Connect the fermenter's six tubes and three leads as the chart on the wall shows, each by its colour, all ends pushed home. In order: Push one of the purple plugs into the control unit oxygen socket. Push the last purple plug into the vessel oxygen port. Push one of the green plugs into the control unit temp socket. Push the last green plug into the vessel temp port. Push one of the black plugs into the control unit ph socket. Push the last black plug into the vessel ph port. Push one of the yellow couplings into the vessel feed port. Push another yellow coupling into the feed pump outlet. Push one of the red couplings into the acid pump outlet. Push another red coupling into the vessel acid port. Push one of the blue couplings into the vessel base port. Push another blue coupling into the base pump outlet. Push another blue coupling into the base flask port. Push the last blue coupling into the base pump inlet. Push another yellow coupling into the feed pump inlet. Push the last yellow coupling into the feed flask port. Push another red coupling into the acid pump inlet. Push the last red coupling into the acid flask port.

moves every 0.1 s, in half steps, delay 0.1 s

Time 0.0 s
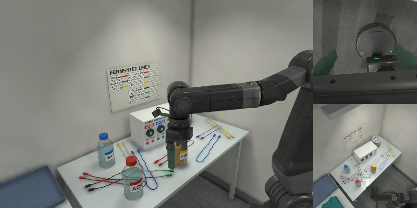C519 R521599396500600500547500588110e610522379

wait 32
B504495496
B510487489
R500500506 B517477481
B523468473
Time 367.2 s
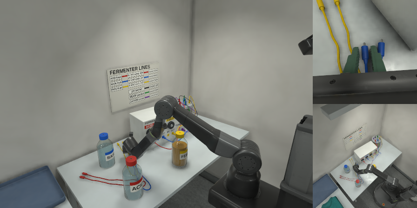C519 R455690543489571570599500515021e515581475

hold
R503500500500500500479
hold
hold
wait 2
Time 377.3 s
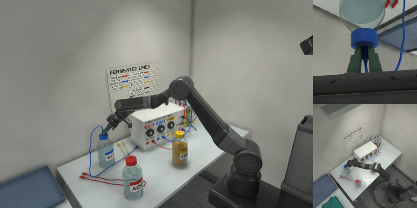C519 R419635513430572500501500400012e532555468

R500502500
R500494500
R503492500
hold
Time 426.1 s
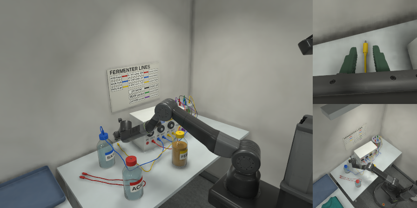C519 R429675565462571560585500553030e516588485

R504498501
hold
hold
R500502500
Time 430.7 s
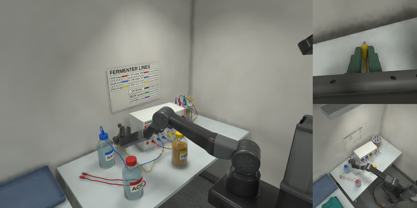C519 R427685568462571560585501553012e513597487

R523426467500496500500
R530420460501494498500
R534420452501494496500
R535424451502492491500
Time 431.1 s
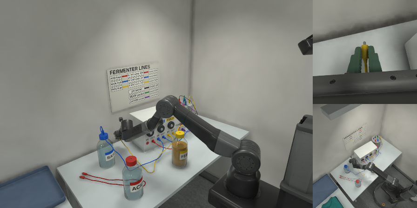C519 R433668560461570559583499556012e520578482

R535432454505488486500
R537442458507486480500
R537446458508484475500
R534446458508482473500
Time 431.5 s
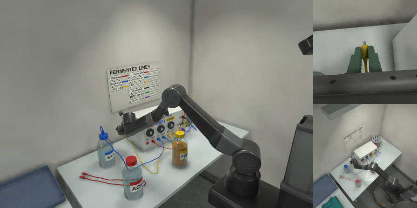C519 R440655550464573559575484564012e527563474

R534446458509482471500
R537446458511482470500
R539448459511482470500
R537452461509482471500
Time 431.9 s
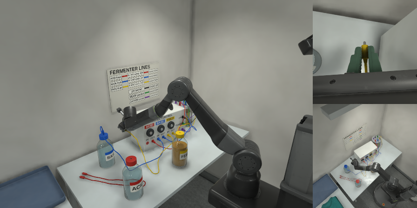C519 R448643540473575560559464572012e533553467

R534458461508482473500
R537462464507480471500
R539466465507480471500
R539468468507480471500
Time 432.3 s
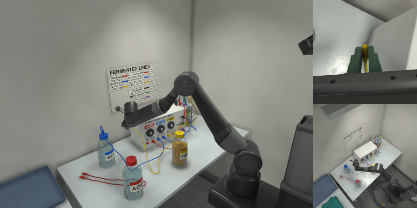C519 R456635532480576561538448577012e539546461

R540470466505478470500
R542470468504478471500
R542470470505480473500
R542468470505480473500
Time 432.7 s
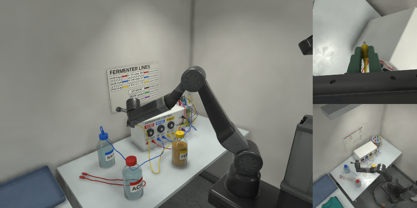C519 R465628525486577562512440579012e546540456

R542470470505480470500
R545472473505480470500
R547474477504478471500
R553474480503478473500
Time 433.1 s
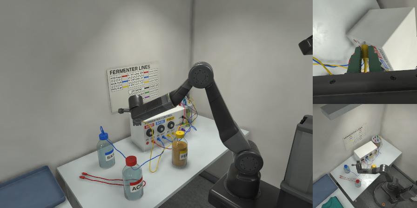C519 R474622519493577563485437576012e553535452

R554478481501480472500
R553480482501480472500
R553482485502478470500
R554482484502478470500
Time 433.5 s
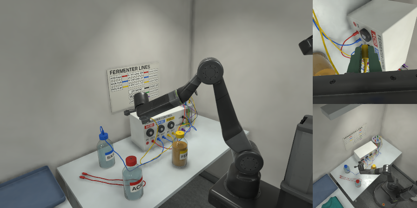C519 R485618515500577564459442570012e561531449

R557484484501480472500
R561484485501480472500
R567486487501480472500
R577492488501480472500
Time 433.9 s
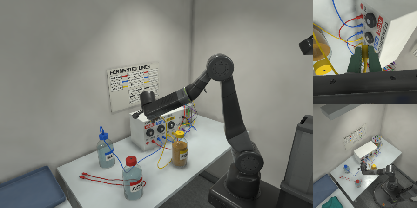C519 R498615512506576565437453561012e570527446

R589500490500480473500
R596506494500482473500
R598510498500482473500
R588514500498482472500
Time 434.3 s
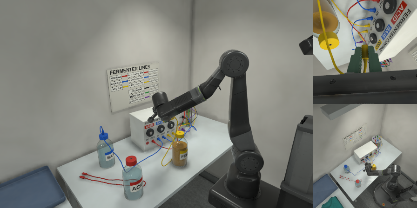C519 R519616511512574566420468550012e583524444

R578518499498482472500
R562524499498480472500
R548526500497480470500
R534526501497484473500
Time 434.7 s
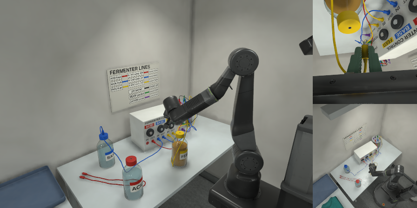C519 R533621511517572567408488537012e588523443

R524522503499486477500
R517514502498490485500
R510506501499494492500
hold
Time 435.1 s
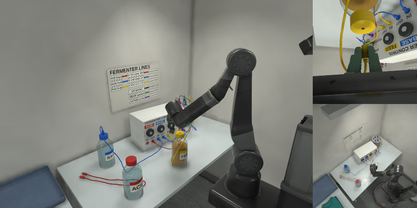C519 R537625511521570568405500530012e586523444

hold
R502500501498500499500
hold
hold
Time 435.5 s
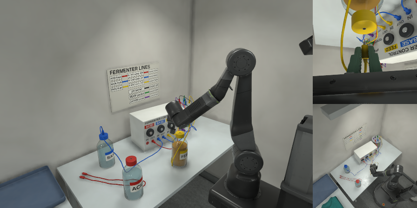C519 R537625511521570568404501529012e586523444

R501500498
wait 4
R500500500
hold
hold
R502500501
hold
hold
hold
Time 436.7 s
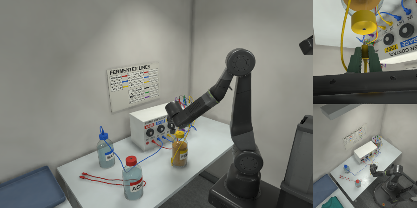C519 R537625511521570568404501529012e586523444

R500506500
R499512502
R500514503
R500516503
R502518501
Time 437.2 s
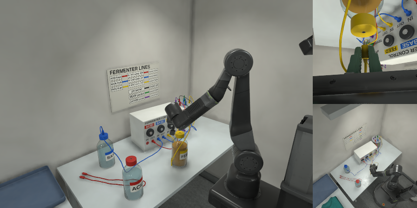C519 R537628512522570568404501529012e583524445

R502516501
R502508501
hold
R503500500
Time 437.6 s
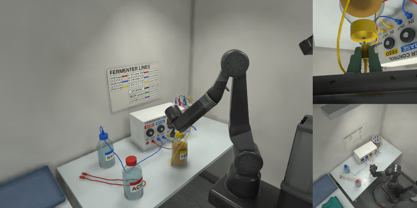C519 R537630512521570568404501529012e581524445

hold
hold
R500504500
R500508500
R500510500
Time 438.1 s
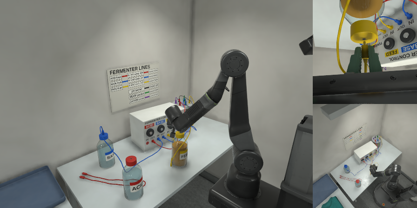C519 R537631512521570568404501529012e580524446

R501510498
R501510498
R500512500
hold
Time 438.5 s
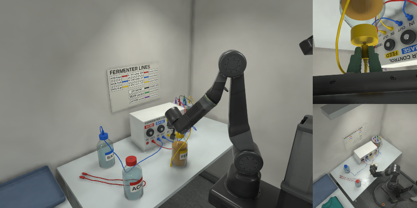C519 R537633512522570568404501530012e578525446

hold
hold
R500512500
R500518500
R500522500
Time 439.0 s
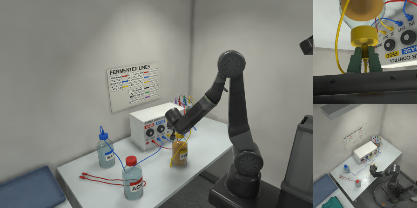C519 R537634512522569569404501529012e577525447

R502522501
R502522501
R502520501
hold
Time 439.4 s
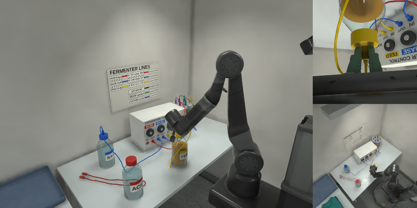C519 R537635512522569570404500529012e576525447

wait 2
R503512503
R503506503
R503500503
R503494503
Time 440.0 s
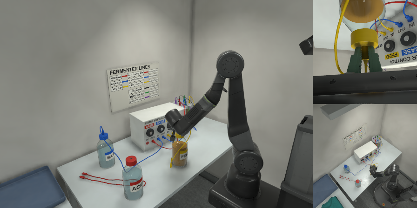C519 R537635512521570568404501529012e577525447

hold
R502494501
R502494501503500500500
hold
hold
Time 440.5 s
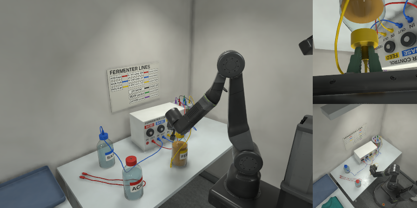C519 R537635512521571567404501529012e578525447

hold
R501498498
R501500498
R501502498
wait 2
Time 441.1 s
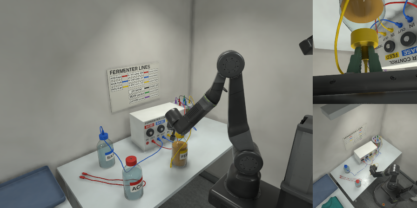C519 R537635512521570568404501529012e577525447

hold
R503500503500500500515
hold
hold
R501502498
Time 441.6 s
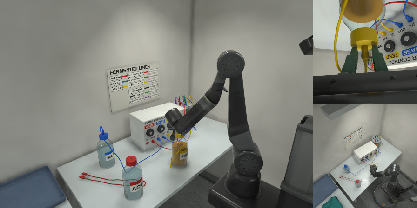C519 R537635512521570568404501529027e578525447

hold
hold
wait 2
R501496498
R500490494
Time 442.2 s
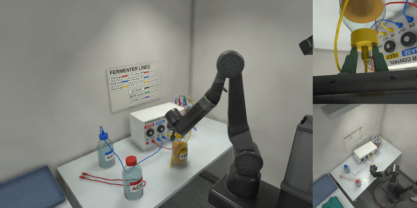C519 R537635512521570568404501529027e578525447

R498482487
R496474483
R493470481
R492466479
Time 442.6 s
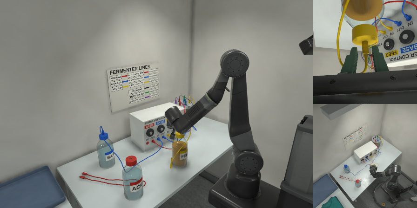C519 R536630508521570568404500529027e582524444

R494464476
R496464478
R496468480
R495476482
